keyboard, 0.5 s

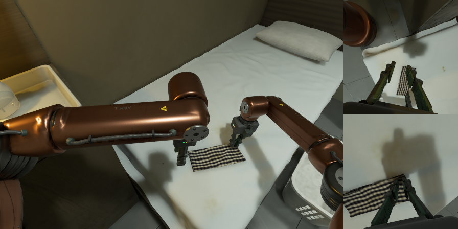R 314 741 454, 0 100 0, 99 0 14, 15. L 26 515 272, -2 100 0, -14 0 99, 38. Camera 1292, 0 76 66, 100 0 0

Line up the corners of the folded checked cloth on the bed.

R> a89 r47 s33 z10
